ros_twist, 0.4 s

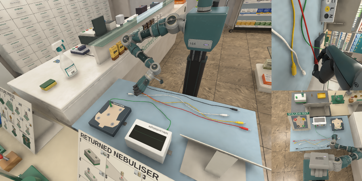R 416 -308 52, 25 -75 -62, 95 33 0, 1, tips 17 34 107, 18 56 108, 7 45 63, -10 43 56, -22 42 50. Base. Camera 965 116 669, -61 -45 -66, -51 85 -12

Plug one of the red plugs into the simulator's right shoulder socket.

twist: {linear: {x: 0.012, y: 0.006, z: 0.009}, angular: {x: 0.09, y: 0.03, z: -0.02}}
gripper: {position: 0.000}
thumb: {thumb_x: -0.003, thumb_y: -0.001, thumb_z: 0.001}
index: {index_x: 0.000, index_y: 0.000, index_z: 0.000}
middle: {middle_x: 0.000, middle_y: 0.000, middle_z: 0.000}
ring: {ring_x: 0.000, ring_y: 0.000, ring_z: 0.000}
little: {little_x: 0.000, little_y: 0.000, little_z: 0.000}
cmd_vel: {linear: {x: 0.000, y: 0.000}, angular: {z: 0.000}}
